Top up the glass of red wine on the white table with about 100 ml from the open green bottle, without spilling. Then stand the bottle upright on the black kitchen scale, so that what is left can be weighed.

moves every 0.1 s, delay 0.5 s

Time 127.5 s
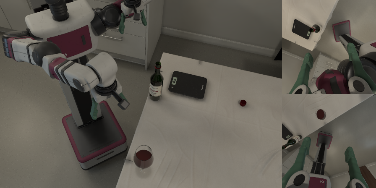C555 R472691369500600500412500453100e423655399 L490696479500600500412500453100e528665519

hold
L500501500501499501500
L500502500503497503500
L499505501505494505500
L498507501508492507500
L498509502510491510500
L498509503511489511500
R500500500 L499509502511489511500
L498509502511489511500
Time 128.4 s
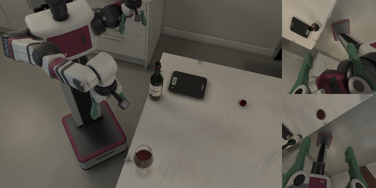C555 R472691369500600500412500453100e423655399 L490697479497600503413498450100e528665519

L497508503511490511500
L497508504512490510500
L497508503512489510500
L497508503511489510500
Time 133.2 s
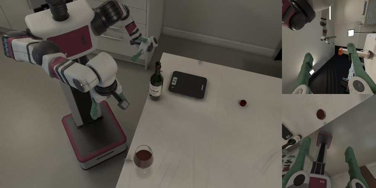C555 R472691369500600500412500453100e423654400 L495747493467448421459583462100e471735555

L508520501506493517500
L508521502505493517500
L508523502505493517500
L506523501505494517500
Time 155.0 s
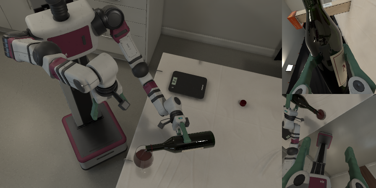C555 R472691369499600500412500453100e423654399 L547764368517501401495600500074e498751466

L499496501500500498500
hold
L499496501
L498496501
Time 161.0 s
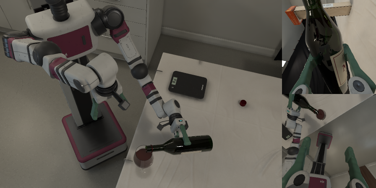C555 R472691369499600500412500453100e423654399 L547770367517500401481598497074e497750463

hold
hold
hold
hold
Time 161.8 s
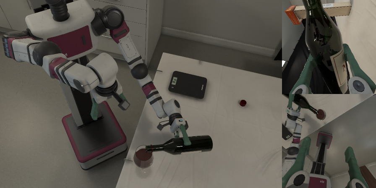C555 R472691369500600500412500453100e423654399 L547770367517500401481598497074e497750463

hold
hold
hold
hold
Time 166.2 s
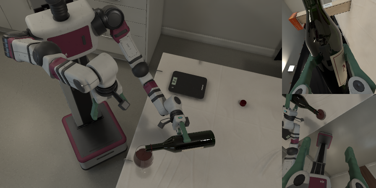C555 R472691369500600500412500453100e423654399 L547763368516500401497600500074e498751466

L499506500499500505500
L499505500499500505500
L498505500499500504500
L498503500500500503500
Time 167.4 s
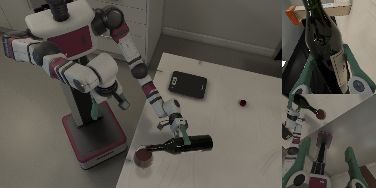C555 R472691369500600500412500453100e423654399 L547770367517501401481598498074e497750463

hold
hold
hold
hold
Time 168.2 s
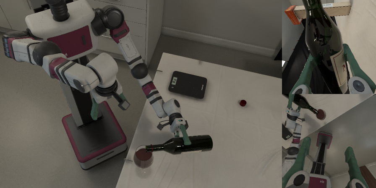C555 R472691369500600500412500453100e423654399 L547770367517501401481598498074e497750463

hold
hold
hold
hold
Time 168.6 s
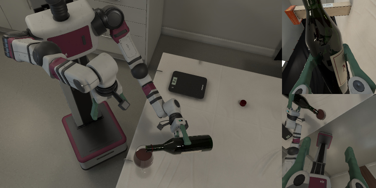C555 R472691369500600500412500453100e423654399 L547770367517501401481598498074e497750463

hold
hold
hold
hold
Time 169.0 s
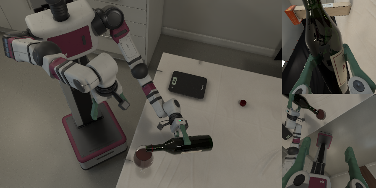C555 R472691369500600500412500453100e423654399 L547770367517501401481598498074e497750463

hold
hold
hold
hold
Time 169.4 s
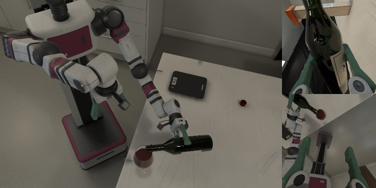C555 R472691369500600500412500453100e423654399 L547770367517501401481598498074e497750463

hold
hold
L499497502499500500500
L499497503499500501500
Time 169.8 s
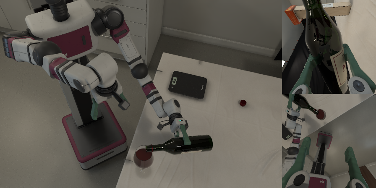C555 R472691369500600500412500453100e423654399 L547770367517501401481598498074e497750463

L499497504499500503500
L499497506499500505500
L499497508499500506500
L498498510498500508500
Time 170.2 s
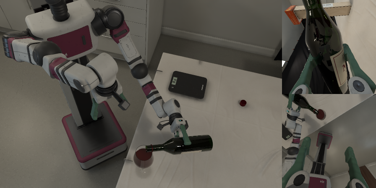C555 R472691369500600500412500453100e423654399 L547770367517501401481598497074e497750463

L498498512498500509500
L499498513498500510500
L499497515497501512500
L499498517497501513500
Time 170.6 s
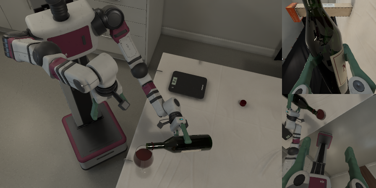C555 R472691369500600500412500453100e423654399 L547769369517501401474596496074e497751465

L500498519497500513500
L501498521497500514500
L501498523497500515500
L501499525497500515500
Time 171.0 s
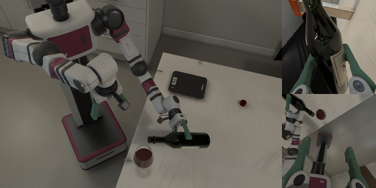C555 R472691369500600500412500453100e423654399 L547770375516500401455589493074e497754472

L501499527497500515500
L502499528497500516500
L503498529496500516500
L504498531496500515500
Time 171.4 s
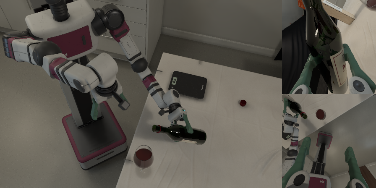C555 R472691369500600500412500453100e423654399 L547770383516501401438578490074e497756478

L505499532497500515500
L506500532497500515500
L506500532497499514500
L506501533497498514500
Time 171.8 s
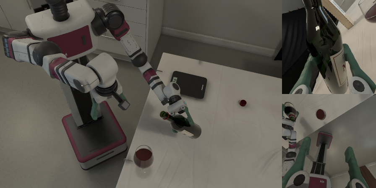C555 R472691369500600500412500453100e423654399 L549771395517501401420558487074e497758489

L505500536497497513500
L506499539497497512500
L507500540497496511500
L509501539497494510500
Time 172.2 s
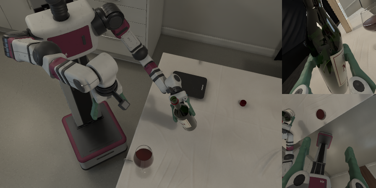C555 R472691369500600500412500453100e423654399 L551771409516500401408536485074e498757501

L510502539497492508500
L510501539497492506500
L510501538498491505500
L510501537499491503500
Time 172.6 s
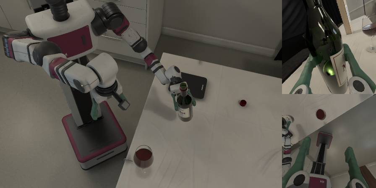C555 R472691369500600500412500453100e423654399 L555772427521500402403514479074e497754516

L510500537499490501500
L510500535499489500500
L510501532500489500500
L511501530500489500500
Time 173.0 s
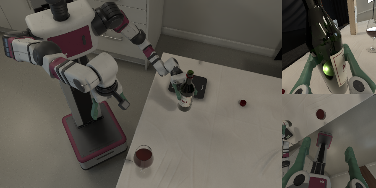C555 R472691369499600500412500453100e423654399 L560773444533500406406502467074e495750528

L510502530500488500500
L509502530500488499500
L508502529500489499500
L507502527500489500500
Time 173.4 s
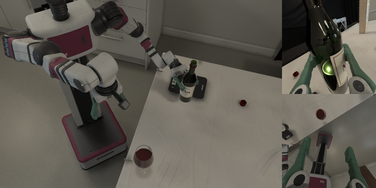C555 R472691369500600500412500453100e423654399 L564774458545499411411500455074e493747534

L506503524501489500500
L506503522501490499500
L506503521500491499500
L505503519500491500500
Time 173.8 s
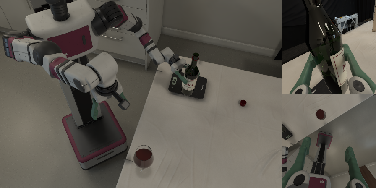C555 R472691369499600500412500453100e423654399 L570776472561499421421499439074e491742542

L504503517500492500500
L503503516500494500500
L503504514500495500500
L504505512501495500500
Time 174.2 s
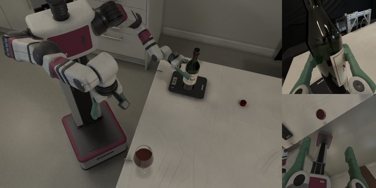C555 R472691369500600500412500453100e423654399 L572777481571499430430500429074e490740545

L503505510500496500500
L502504507500497500500
L501504506
L501504505
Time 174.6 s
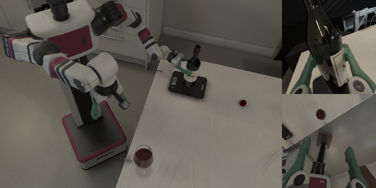C555 R472691369500600500412499453100e423654399 L575780489579499438438499421074e489739546

L500504504
L499504502
L499504502
L499504501
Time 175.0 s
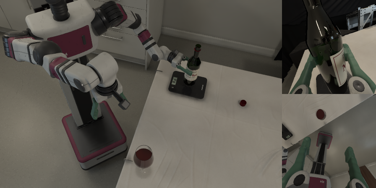C555 R472691369499600500412499453100e423654399 L577783493581499442442500419074e489741544

L499504501500500501500
L499504500
L499502500
L499501501
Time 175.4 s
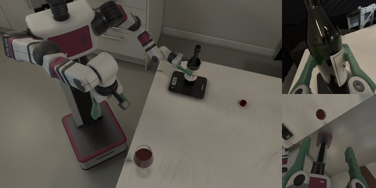C555 R472691369499600500412499453100e423654399 L577785494581500442442499419074e489743543

L499501501
L499501500
L499501500
L499500500
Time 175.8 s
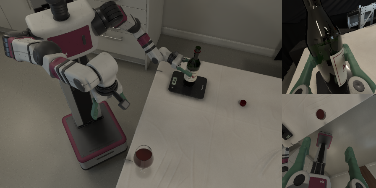C555 R472691369499600500412499453100e423654399 L577788494581500442442499419074e488744541

hold
L498499500
hold
L499498500
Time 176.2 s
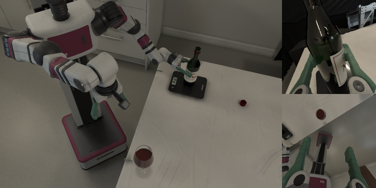C555 R472691369499600500412499453100e423654399 L577789494581500442442499419074e488746539

hold
hold
hold
hold
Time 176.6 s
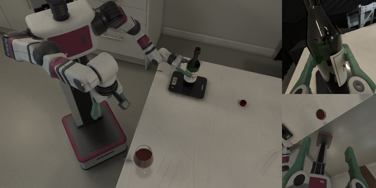C555 R472691369499600500412499453100e423654399 L577790494581501442442499419074e488746539

L499498499
hold
hold
hold
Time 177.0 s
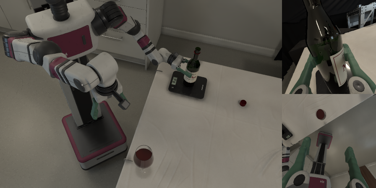C555 R472691369499600500412499453100e423654399 L577790494581500442442499419074e488746538

L499499500
L499501499
L498501499
L498501500
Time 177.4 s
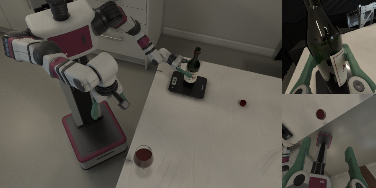C555 R472691369499600500412499453100e423654399 L577790494581500442442499419074e488746538

L499501501
L500501501
L500501500
hold
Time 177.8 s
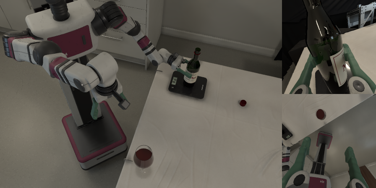C555 R472691369499600500412499453100e423654399 L577791494581500442442499419074e488747538

hold
hold
hold
L498499500
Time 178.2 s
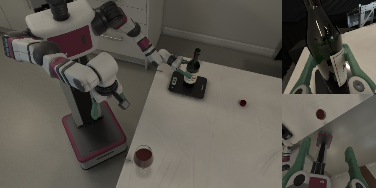C555 R472691369499600500412499453100e423654399 L577792494581500442442499419074e488748536

hold
L499499500
hold
hold
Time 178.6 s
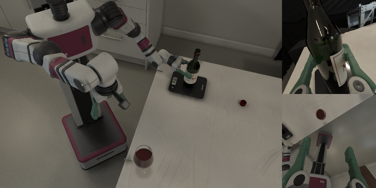C555 R472691369499600500412499453100e423654399 L577792494581500442442499419074e488748536

L499500500
hold
hold
hold
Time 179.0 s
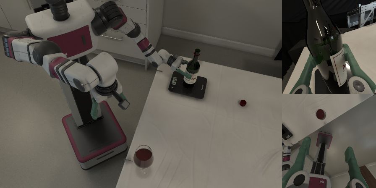C555 R472691369500600500412500453100e423654399 L577792494581500442442499419074e488749535

L500502501500500500526
hold
hold
hold
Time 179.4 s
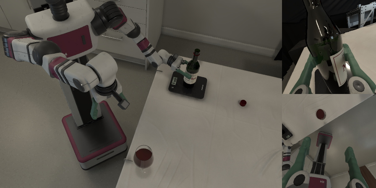C555 R472691369500600500412500453100e423654399 L577792494581500442442499419074e488749535

hold
hold
L499499500
hold
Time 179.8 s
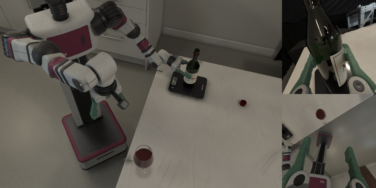C555 R471691369500600500412500453100e423654399 L577793494581500442442499419079e488749534

hold
hold
hold
L500500500
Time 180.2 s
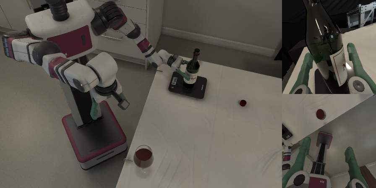C555 R472691369500600500412500453100e423654399 L577793494581500442442499419100e488749534

L501501500
hold
hold
hold
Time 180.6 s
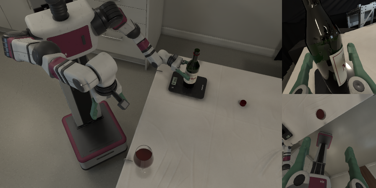C555 R472691369500600500412500453100e423654399 L577793494581500442442499419100e488749534

L498499502
L495499503
L491498506
L487498508
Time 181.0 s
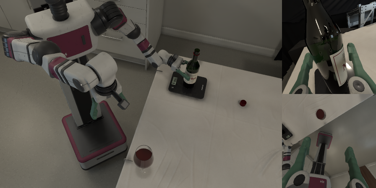C555 R472691369500600500412500453100e423654399 L577793494581500442442499419100e489749534

L483497511
L480497513
L478496515
L477495516
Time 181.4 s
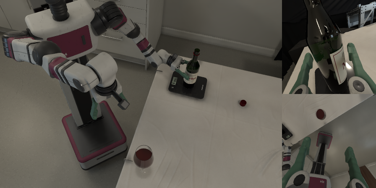C555 R472691369500600500412500453100e423654399 L575793495581500442442499419100e487749536

L477495516
L477495516
L477495516
L478497516
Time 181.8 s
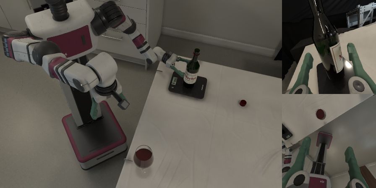C555 R472691369500600500412500453100e423654399 L568792500581500442442499419100e482747541

L480498515
L483498512
L488498508
L492498504
